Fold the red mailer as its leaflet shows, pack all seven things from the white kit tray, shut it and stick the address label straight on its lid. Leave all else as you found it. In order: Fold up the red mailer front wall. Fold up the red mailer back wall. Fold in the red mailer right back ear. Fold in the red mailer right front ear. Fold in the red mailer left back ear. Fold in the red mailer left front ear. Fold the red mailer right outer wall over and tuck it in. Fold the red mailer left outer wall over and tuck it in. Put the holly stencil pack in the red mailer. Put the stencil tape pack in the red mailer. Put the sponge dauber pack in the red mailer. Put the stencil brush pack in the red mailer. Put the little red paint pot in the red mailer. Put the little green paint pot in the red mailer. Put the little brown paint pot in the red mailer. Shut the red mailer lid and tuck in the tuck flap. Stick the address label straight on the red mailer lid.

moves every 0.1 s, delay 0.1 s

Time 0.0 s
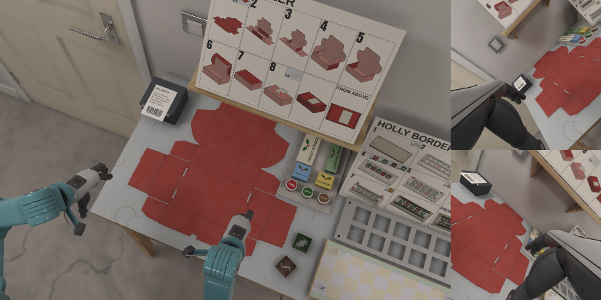C567 R506800317500600500543500590096t515488623i521606624m504606625e491809253 L417788342500600500456500410096t515512623i521394624m504394625e351788320

hold
B505500500
B519500500
B534500500
B544500500
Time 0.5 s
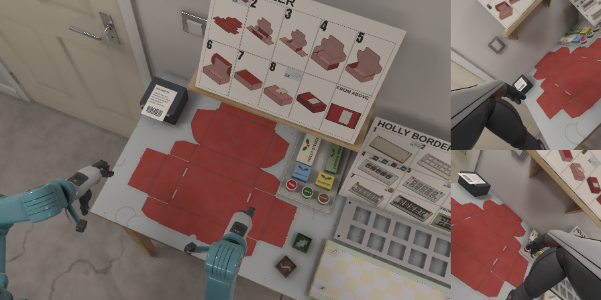C567 R508800321500600500543499590096t515488623i521606624m504606625e493809256 L419788345500600501456501410096t515512623i521394624m504394625e352788323

B545500500
B536500501
B519500501
hold
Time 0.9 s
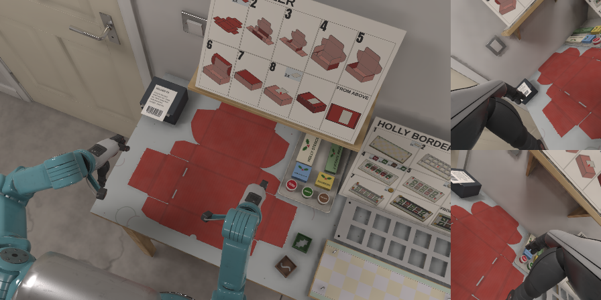C567 R516801338500600500543500590096t515488623i521606624m504606625e501809272 L427789363500600500456500410096t515512623i521394624m504394625e360788340

hold
hold
hold
hold
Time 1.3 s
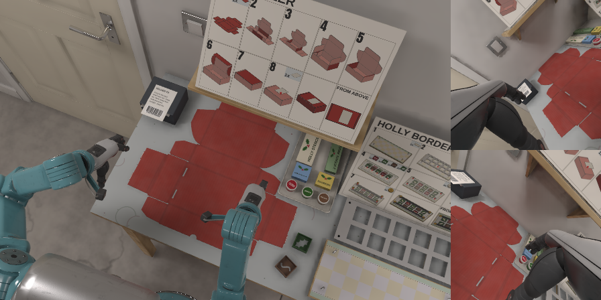C567 R516800337500600500543500590096t515488623i521606624m504606625e501809273 L427788362500600500456500410096t515512623i521394624m504394625e360788340

hold
hold
R500503500 L500503500
R500509501e499509501 L500509501e499508501
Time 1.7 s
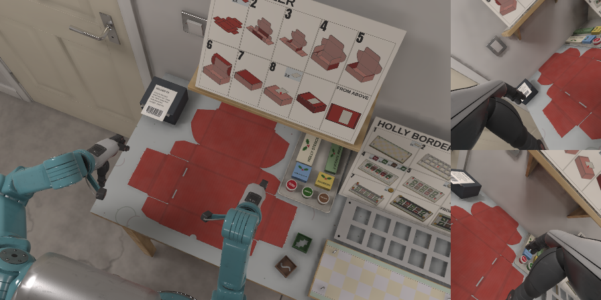C567 R516800338500600500543500590096t515488623i521606624m504606625e501809273 L427789362500600500456500410096t515512623i521394624m504394625e360788340

R500517500e498518503 L500517500e500516504
R500524500e495524503 L500524501e499521504
R501528501e491526500 L501530503499500501500e496523501
R500527500e489524500 L501531503498500501500e497523501
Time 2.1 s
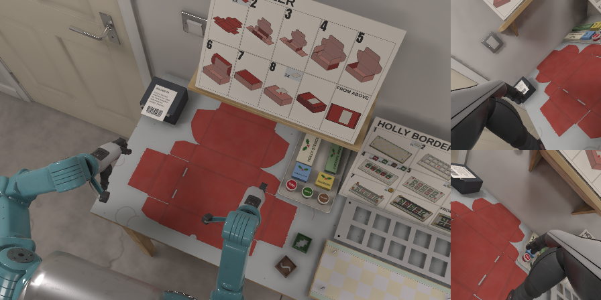C567 R516809338500600500543500590096t515488623i521606624m504606625e500816273 L427797362499600500456500410096t515512623i521394624m504394625e359793341

R500524500499500500500e492523503 L501527502e500523502
R500524502e497522504 L502526503498500500500e502524503
R501527503498500501500e500523502 L502527503498500501500e502524503
R501528502e500523502 L502527503498500501500e502523503
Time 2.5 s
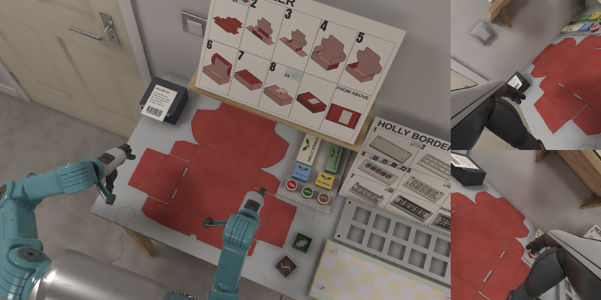C567 R516820338500600499543501590096t515488623i521606624m504606625e497826274 L427809364499600497456497410096t515512623i521394624m504394625e359803342

R501526502498500501500e501523503 L501524502e502523504
R501519501e502521507 L501519502499500501500e505521507
R500509501
hold
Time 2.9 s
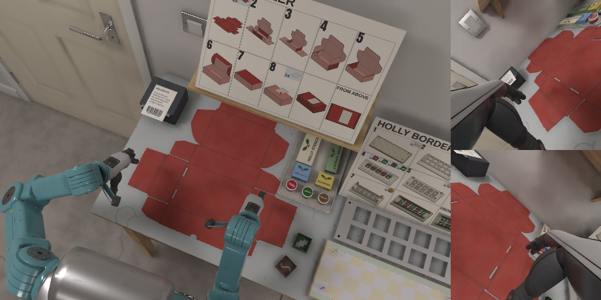C567 R516829339499600496543504590096t515488623i521606624m504606625e497835275 L428818364497600495456494410096t515512623i521394624m504394625e360813343

hold
hold
hold
hold
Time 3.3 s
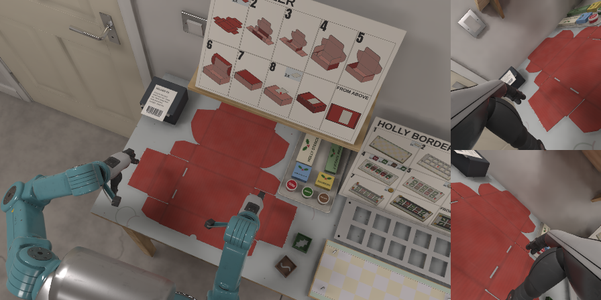C567 R516829339499600496543504590096t515488623i521606624m504606625e497836276 L428818364497600495456495410096t515512623i521394624m504394625e361814344

hold
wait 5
Ri498500500m500488501
Ri496500500m500457488
Ri495500500m501442464
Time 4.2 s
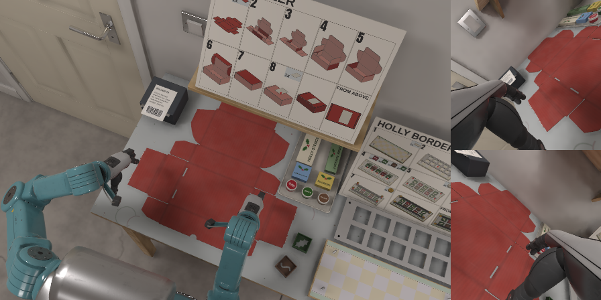C567 R516829339499600496543504590096t515488623i520606624m504599626e497836276 L428818364497600495456494410096t515512623i521394624m504394625e361814344

Rm502456455
Ri498500500m502480465
Rm501495485
Rm500498493
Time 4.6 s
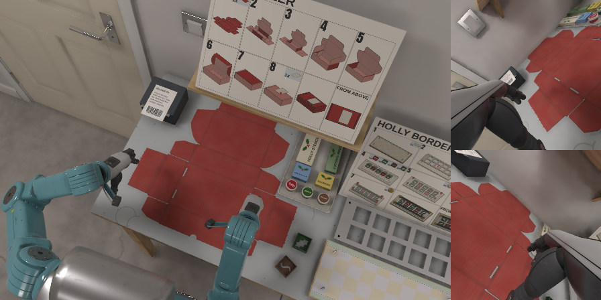C567 R516829339499600496543504590072t515488623i516604624m506544580e497836276 L428818364497600495456494410096t515512623i521394624m504394625e361814344

Rm500500495
Rt500505501i499495501 Lt500496501i500505501m500505500
Rt500510501i499489501
Rt500512501i500488501 Li500505501m500505500
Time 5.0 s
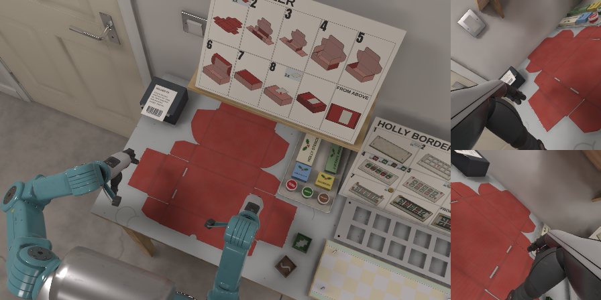C567 R516829339499600496543504590067t515491624i515602625m506544574e497836276 L428818364497600495456494410096t515510624i521398625m504396625e361814344

Rt500511499i500488495 Lt500493500i500506500m500505500
Rt500511494i500487488 Lm500505500
Rt500512486i501487483 Lt500495500i500504500m500505500
Rt500511484i501491487 Lt500494500i500504500m500505500
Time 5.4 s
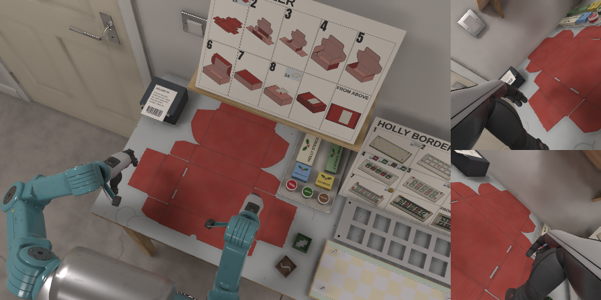C567 R516829339499600496543504590042t516507621i515583617m506544574e497836276 L428818364497600495456494410084t515502624i521405625m504403625e361814344

Rt500504491i501497494 Lt500494500i500505500m500505500
Rt500504495i500501500 Lt500494500m500505500
Rt500506498i500496499m500500499 Lt500494500i500504500m500505500
Rt500503498i500499500m500499500 Lt500494500i500505500m500505500
